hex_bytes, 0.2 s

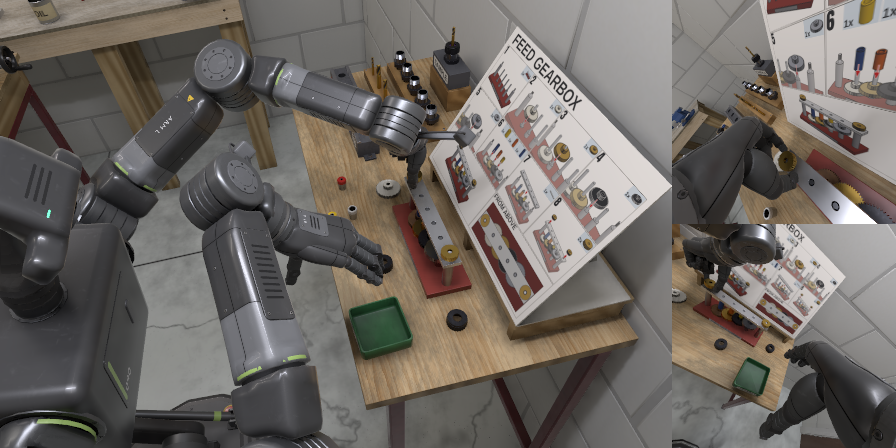R -64 572 423, 0 100 0, 99 0 14, 96, tips 15 -12 123, 21 106 124, 4 106 125, -13 107 122, -28 104 102. L 85 671 716, 0 100 0, -25 0 -97, 20, tips 15 -22 124, 15 -70 125, 7 -45 63, -10 -43 56, -22 -42 51. Base. Camera 782, -8 74 66, 99 10 0

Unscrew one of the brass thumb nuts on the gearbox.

8008008008008008000008008008008008008008008008008008008008008008007F98098078037FBC3AC798008008008007E680880080181980180F812800800800800800800
